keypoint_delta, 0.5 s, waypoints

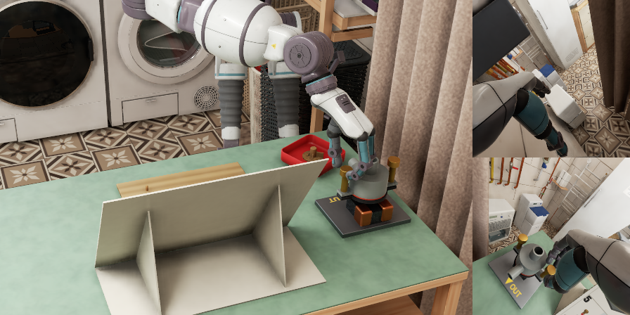R 254 892 1391, -1 100 0, 67 1 -74, 26, tips 22 34 153, 34 81 154, 9 82 154. L 944 837 1780, 0 100 0, -12 0 99, 119, tips 21 13 152, 30 -130 154, 6 -130 154. Camera 1035, 1 53 85, 100 -2 0

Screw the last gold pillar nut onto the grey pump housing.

R497503499514501487496500512t500513498i499491499m500493498 L500500499
